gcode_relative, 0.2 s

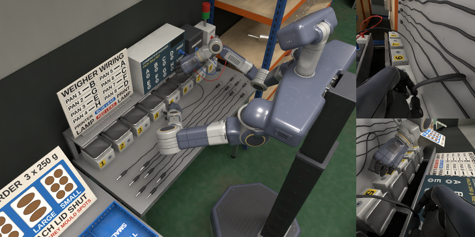R 633 -70 224, 71 0 -70, -1 100 0, 2, tips 18 34 106, 18 58 108, 7 43 71, -10 40 63, -21 40 57. L 600 63 33, 71 0 -71, 0 100 0, 0, tips 18 -37 105, 19 -56 107, 6 -44 73, -10 -40 65, -21 -39 59. Base. Camera -145 917 1236, 42 -53 -74, -79 -62 -1

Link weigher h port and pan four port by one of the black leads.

T1 G91 G1 X4.8 Y0.9 Z-0.2 A0.0 B0.0 C0.0 S0.0
T1 M100 (thumb) 0.2 1.9 -0.1
T1 M100 (index) 0.1 -1.3 -0.1
T1 M100 (middle) 0.1 0.1 -2.7
T1 M100 (ring) 0.1 0.3 -2.6
T1 M100 (little) -0.4 0.0 -1.4
T2 G91 G1 X4.5 Y-0.2 Z0.6 A0.0 B0.0 C0.0 S0.4
T2 M100 (thumb) 0.5 -1.4 -0.3
T2 M100 (index) -0.1 2.6 0.2
T2 M100 (ring) 0.0 0.0 -1.1
T2 M100 (little) 1.0 0.0 -1.2
